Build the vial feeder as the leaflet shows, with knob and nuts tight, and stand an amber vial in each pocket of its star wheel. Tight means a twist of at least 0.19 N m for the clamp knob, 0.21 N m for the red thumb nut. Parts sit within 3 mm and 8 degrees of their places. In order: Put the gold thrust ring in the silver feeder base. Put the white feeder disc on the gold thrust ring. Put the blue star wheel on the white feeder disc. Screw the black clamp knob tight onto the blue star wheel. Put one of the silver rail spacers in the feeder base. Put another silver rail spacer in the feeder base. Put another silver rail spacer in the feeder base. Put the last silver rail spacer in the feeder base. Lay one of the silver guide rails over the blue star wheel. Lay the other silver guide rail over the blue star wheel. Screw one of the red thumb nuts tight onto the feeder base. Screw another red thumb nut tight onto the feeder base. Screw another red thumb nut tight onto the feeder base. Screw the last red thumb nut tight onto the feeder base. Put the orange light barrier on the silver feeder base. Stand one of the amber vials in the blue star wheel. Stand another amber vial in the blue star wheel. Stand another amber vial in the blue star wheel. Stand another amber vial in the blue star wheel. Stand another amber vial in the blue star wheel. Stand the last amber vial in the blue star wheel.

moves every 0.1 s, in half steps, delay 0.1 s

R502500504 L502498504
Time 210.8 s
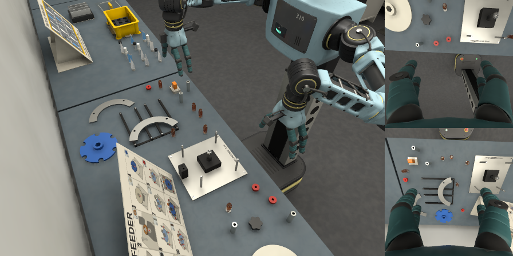C549 R480645453501600500550499413112t519434631i519566631m481566631r481434631e506613522 L560656374502600500451501587112t519566631i519434631m481434631r481566631e632629374

R503500505 L499498503500504500500
R504500507 L499498503500508500500
R504500512500498500500e496494511 L496500502500516500500e495492498
R505500515e496490515 L494502501500524500500e497486499
R507500519500496500500e495488521 L493502499500532500500e496480497
R509500522500496500500e494492523 L490502498498540501500e495486498
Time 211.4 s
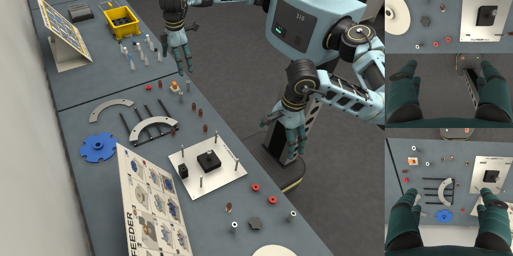C549 R480645454501600500551500414112t519434631i519566631m481566631r481434631e506613524 L560657374502600500457500590112t519566631i519434631m481434631r481566631e631628374

R510502524500494500500e495492525 L490502498498544501500e490492498
R512502523e495492525 L487504497500546500500
R513502525500494500500e496492527 L487504497500546500500
R514502524e496492527 L487504497500548500500
R514504524499494498500e496492527 L489506496500548500500
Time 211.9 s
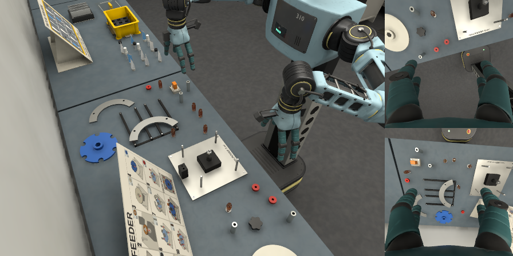C549 R482645458501600500553500415112t519434631i519566631m481566631r481434631e505611529 L557657373502600500485501599112t519566631i519434631m481434631r481566631e630626374

R514504527e496492527 L489506496500548500500
R513502525499496498500e497492526 L489506496501546502500
R511504526500496500500e497492524 L490506498499546503500
R512502523500494500500e498490523 L490504498498546501500
R513502525e498488523 L490504498498548501500
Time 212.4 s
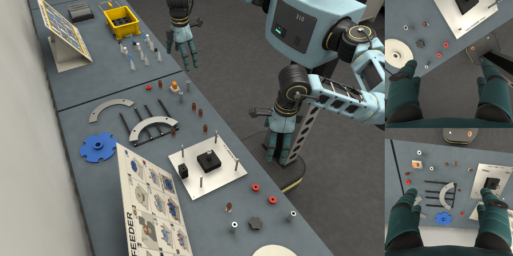C549 R485646462501600500556499417112t519434631i519566631m481566631r481434631e504609535 L555659372501600500517500599112t519566631i519434631m481434631r481566631e628627374

R513502525500494500500e499492521 L490504498500548500500
R512504523e499496521 L489504496500548500500
R512502523500494500500 L489506496500546500500
R512502523 L489506496500546500500
R513502525502494499500 L490506498500546500500
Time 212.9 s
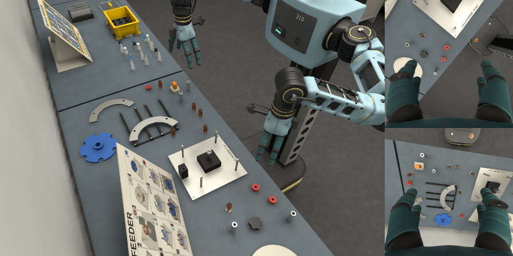C549 R487647466501600500559500419112t519434631i519566631m481566631r481434631e504608540 L553660371501600499548500588112t519566631i519434631m481434631r481566631e626628374

R513502525 L490504498500548500500
R513502525501494497500 L490504498498548501500
R513502525 L489504496498548501500
R512502523500494500500 L489506496500546500500
R512500523 L487506497500546500500
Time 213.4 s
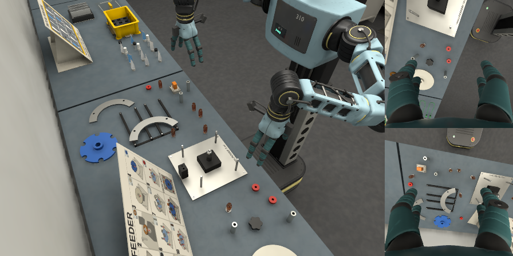C549 R489647470501600500562499421112t519434631i519566631m481566631r481434631e503608545 L551661370501600499573500568112t519566631i519434631m481434631r481566631e624628374

R512500523500494500500 L487506497500546500500
R512502523 L489506496500548500500
R512502523500496500500 L489504496500548500500
R513504525500496500500 L487504497500548500500
R513504525500494500500 L487504497499546503500
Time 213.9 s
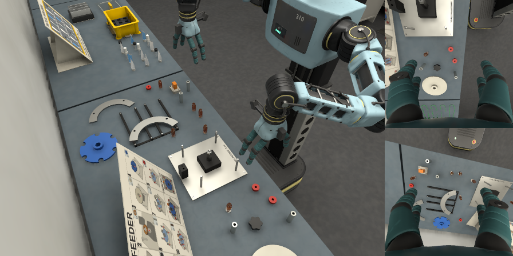C549 R491648474501600500564500423112t519434631i519566631m481566631r481434631e503609549 L548663369501600499591500541112t519566631i519434631m481434631r481566631e621629374

R513504525 L490504498499546503500
R513504525500494500500 L489504496498546501500
R513502525 L491504496500548500500
R514502524500494500500 L488506495500548500500
R514502522 L489508496500548500500e487496502
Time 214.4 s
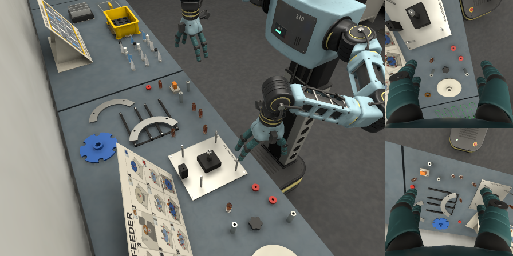C549 R493649479501600500567500426112t519434631i519566631m481566631r481434631e504610554 L546664368500600499599500510112t519566631i519434631m481434631r481566631e619629375

R514504522500494500500 L487508497500546500500
R514502524 L489506496500546500500
R514502524501494497500 L489506496500546500500
R513502525 L489504496498546501500
R512502523502494499500 L489504496498548501500
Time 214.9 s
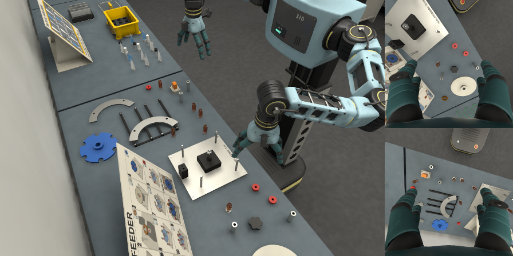C549 R496649482500600500569500428112t519434631i519566631m481566631r481434631e504610558 L544665367500600499598500481112t519566631i519434631m481434631r481566631e617628375

R512504523500494500500 L488504495498548501500
R512504523 L488504495500548500500
R511504521500496500500 L489504496500546500500
R511504521500496500500 L489504496500546500500
R512502523500494500500 L490506498500546500500
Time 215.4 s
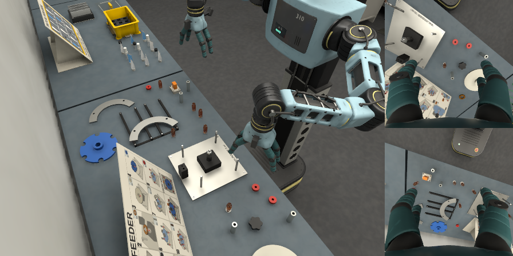C549 R498650487501600500572499430112t519434631i519566631m481566631r481434631e505611563 L541667365499600500585500448112t519566631i519434631m481434631r481566631e614629375

R514502522 L490504498500548500500
R513502525500494500500 L490504498498548501500
R512504523 L489502496499548503500
R512504523500494500500 L490504494499546503500
R511504521 L490504494500544500500
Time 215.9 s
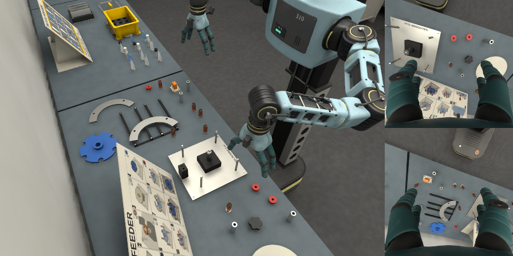C549 R500651491501600500574499433112t519434631i519566631m481566631r481434631e506612567 L539668364499600500564500423112t519566631i519434631m481434631r481566631e612629376

R508502521500496500500 L491504496500542500500
R507500519 L492504497500538500500
R506500517500496500500 L493502499500532500500
R508500512 L496502500498524501500
R507500510 L498500501498516501500
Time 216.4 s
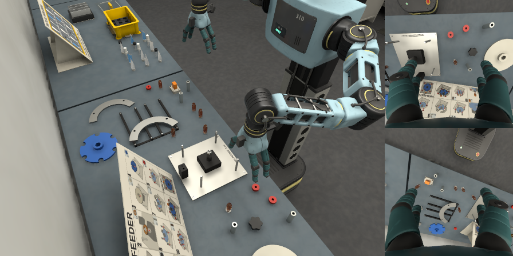C549 R501652495501600500576499435112t519434631i519566631m481566631r481434631e508613570 L537669363499600501541501409112t519566631i519434631m481434631r481566631e610629377

L500500500498510501500
L501500502500506500500
hold
hold
hold
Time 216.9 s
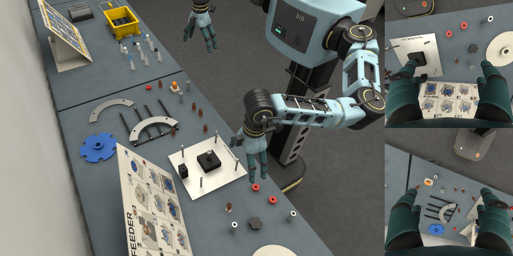C549 R502652496501600500576499436112t519434631i519566631m481566631r481434631e508613571 L536669363499600500533501406112t519566631i519434631m481434631r481566631e609629377

hold
hold
R504498503 L504498503
R504498504 L504496503
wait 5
B505504500
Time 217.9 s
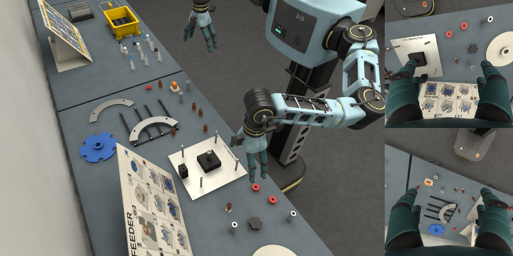C549 R502651496501600500576499436112t519434631i519566631m481566631r481434631e508613572 L537669363499600500533501406112t519566631i519434631m481434631r481566631e610629377

B514511500
B524520500
R499502489502500499500 B532527500
B539533500
B546538500
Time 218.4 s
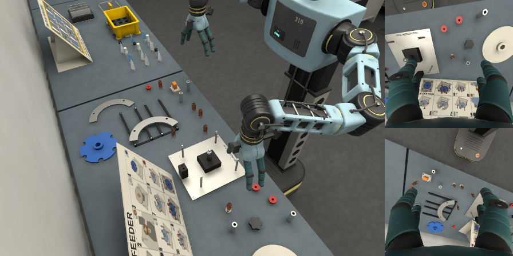C549 R499651490501600499576499436112t519434631i519566631m481566631r481434631e504613561 L534668356499600500533500406112t519566631i519434631m481434631r481566631e605629367

B550541500
L504498503 B553544500
R503498501 B554544500
B553544500
B550541500
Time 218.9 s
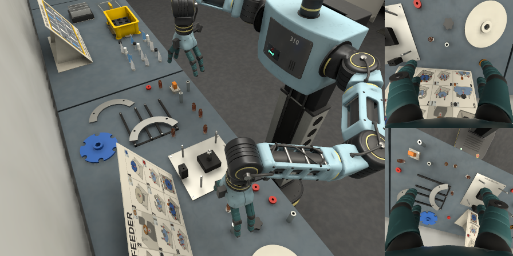C549 R487652455501600500576499435112t519434631i519566631m481566631r481434631e492613530 L521669322499600500533500406112t519566631i519434631m481434631r481566631e594629336

B546538500
B540533500
B532527500
B523520500
B514512500
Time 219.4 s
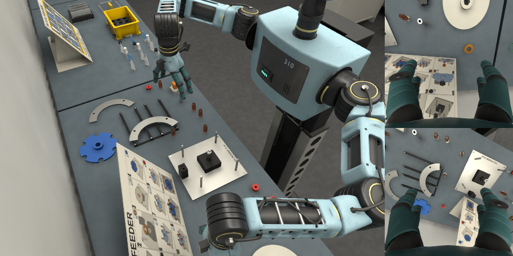C549 R476652427501600501576500436112t519434631i519566631m481566631r481434631e482613504 L510669294499600501533501406112t519566631i519434631m481434631r481566631e584629308

hold
hold
hold
hold
hold
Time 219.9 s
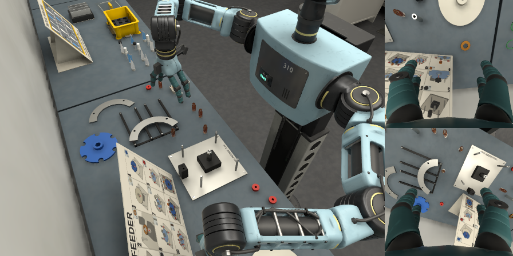C549 R475651424501600500576499435112t519434631i519566631m481566631r481434631e481613499 L509668291499600500533500406112t519566631i519434631m481434631r481566631e582629304

hold
hold
hold
hold
hold
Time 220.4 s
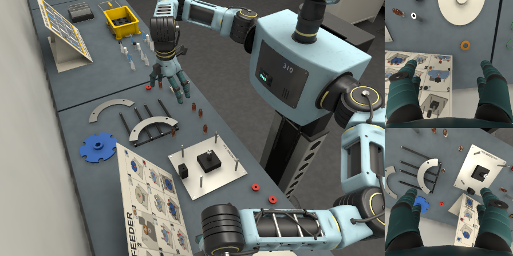C549 R475652423501600500576499436112t519434631i519566631m481566631r481434631e480613499 L509669290499600500533501406112t519566631i519434631m481434631r481566631e582629304

hold
hold
L506512495500498500500t500492500i500508500m500508500r500492500
L513526487500496500500t500488500i500512500m500512500r500488500
L521550471500492500500t500488500i500512500m500512500r500488500
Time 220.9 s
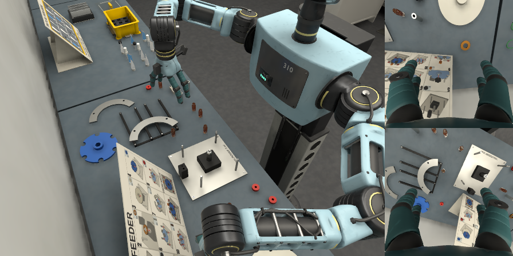C549 R475652423501600500576499435112t519434631i519566631m481566631r481434631e480613499 L509669290499600500533501406112t519565631i519435631m481435631r481565631e582629304

L528570457500488500500t500489500i500511500m500511500r500489500
L533592445500484500500t500489500i500511500m500511500r500489500
L537604436498482501500t500489500i500511500m500511500r500489500
L543614434498482501500t500489500i500511500m500511500r500489500
L544618437498482501500t500489500i500511500m500511500r500489500
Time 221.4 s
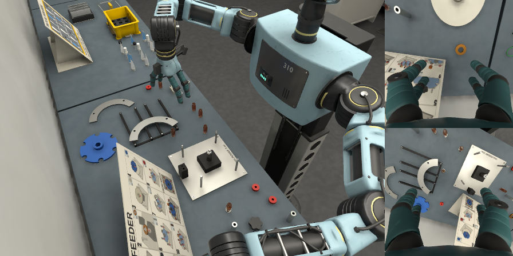C549 R475651423501600500576499436112t519434631i519566631m481566631r481434631e480613499 L514683282499600501541501409076t519546631i519453631m481453631r481547631e586633304

L536620451498486501500t500496500i500510500m500510500r500490500
L525616465498490501500t500495500i500504500m500504500r500496500
L512604480i500504500m500504500r500496500
L505586493t500492499i500509499m500509499r500491499
L504566498t500499500i500502500m500502500r500497500
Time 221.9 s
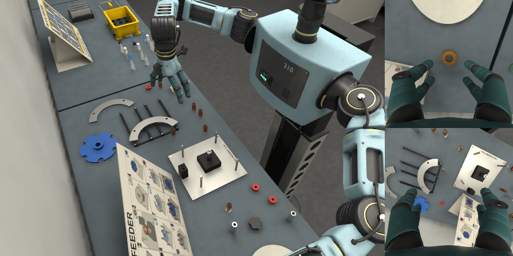C549 R475651423501600500576499435112t519434631i519566631m481566631r481434631e480613499 L519706272499600501549501413056t519535631i519463631m481463631r481537631e587640305

L504546503
L504526503i500498500m500498500r500502500
Lt500501500
hold
L501500502
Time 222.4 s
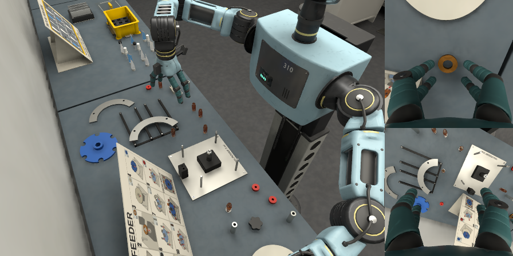C549 R475651423501600500576499436112t519434631i519566631m481566631r481434631e480613499 L520716272499600500549501413051t519534631i519466631m481466631r481533631e586644307

hold
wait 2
L502502504
L502508504
L502512504
L502514504
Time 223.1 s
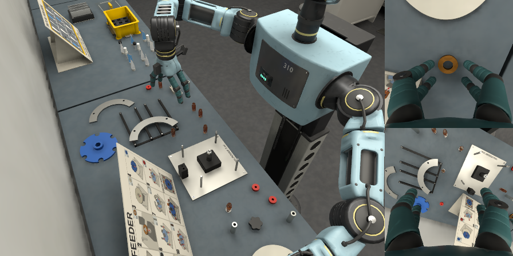C549 R475651423501600500576499436112t519434631i519566631m481566631r481434631e480613499 L520717272499600500549500413051t519534631i519466631m481466631r481534631e586644307

L502512504
L502512504
L502512504
L502512504
L502512504
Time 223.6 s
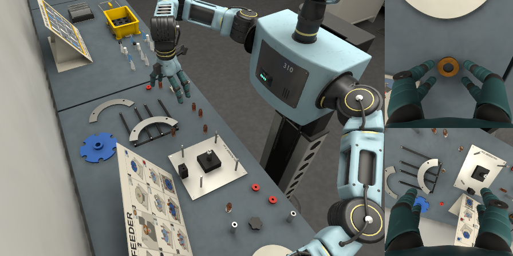C549 R475651423501600500576499436112t519434631i519566631m481566631r481434631e480613499 L520719272499600500549501413051t519534631i519466631m481466631r481534631e585645307

L502512504
L500510504
L499508503
L499506503
L501504502
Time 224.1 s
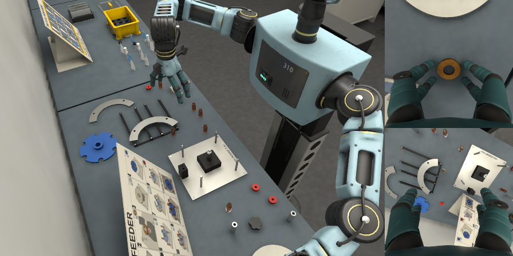C549 R475651423501600500576499436112t519434631i519566631m481566631r481434631e480613499 L520722273499600500549500413051t519534631i519466631m481466631r481534631e585646308

L501504502
L501504502
L502506504
L502506504
L501506502
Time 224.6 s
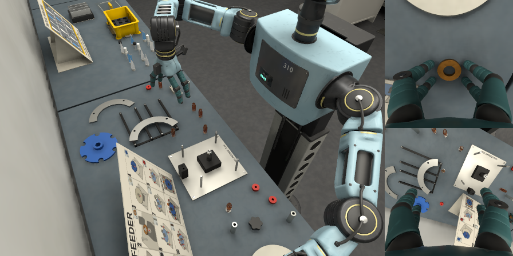C549 R475651423501600500576499436112t519434631i519566631m481566631r481434631e480613499 L519723273499600500549501413051t519534631i519466631m481466631r481534631e584647308

L501504502
L501498502
hold
hold
hold
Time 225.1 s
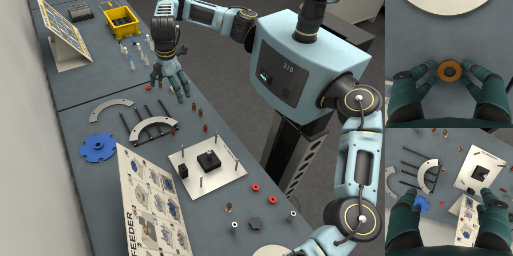C549 R475652423501600500576499436112t519434631i519566631m481566631r481434631e480613499 L519724273499600500549501413051t519534631i519466631m481466631r481534631e584647309

hold
Lm500499500
Lt500497500i500502500m500502500r500498500
L503498501t500495500i500505500m500505500r500495500
L504498498t500495500
Lt500495500i500505500m500505500r500495500
Lt500495500i500505500m500505500r500495500
Lt500495500i500505500m500505500r500495500
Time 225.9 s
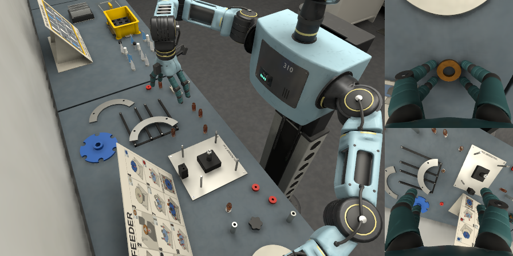C549 R475651423501600500576499436112t519434631i519566631m481566631r481434631e480613499 L520724272499600500549501413042t519529631i519471631m481470631r481529631e584647308

Lt500495500i500505500m500505500r500495500
Lt500494500i500505500m500505500r500495500
Lt500499500i500501500m500505500r500495500
Lm500501500r500495500
Lr500495500
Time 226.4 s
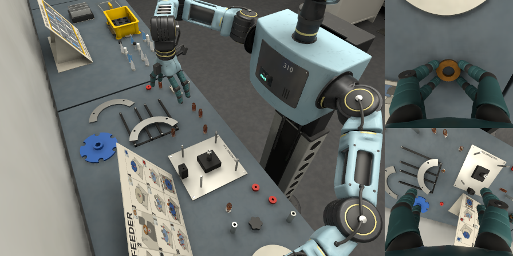C549 R475651423501600500576499436112t519434631i519566631m481566631r481434631e480613499 L520724272499600500549500413033t519524632i519475631m481476631r481523631e584647308

Lt500495499i500506499m500505499r500496499
L504500503t500491498i500512497m500511497r500491497
Lt500490497i500514496m500514496r500489496
Lr500489496
Lt500490497i500515496m500513496r500488496
L504492503
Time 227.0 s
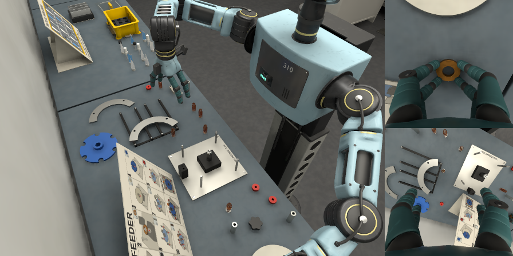C549 R475651423501600500576499436112t519434631i519566631m481566631r481434631e480613499 L520723272499600500549500413029t519522631i519476631m481479631r481519630e584647308

L504480503t500495499i500509498m500506499r500495499
L503464501i500505498m500504499r500497499
L500442500t500497499i500505498m500505498r500495498
L501422511i500506498m500506498r500493498
L500410522t500495498i500508497m500507497r500492497
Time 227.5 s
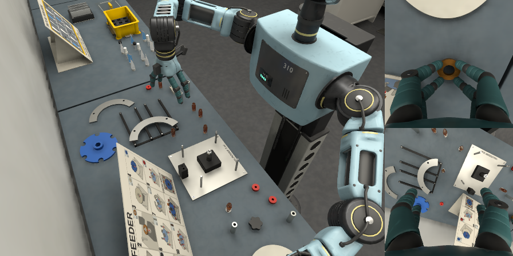C549 R475652423501600500576499436112t519434631i519566631m481566631r481434631e480613499 L520718272499600500549500413021t519518630i519481630m481482630r481517630e586645307

L498414546t500494498i500509497m500509497r500491497
L496426567i500510496m500510496r500490496
L495440583t499493498i500512496m500511496r500488496
L493448593
L493450598
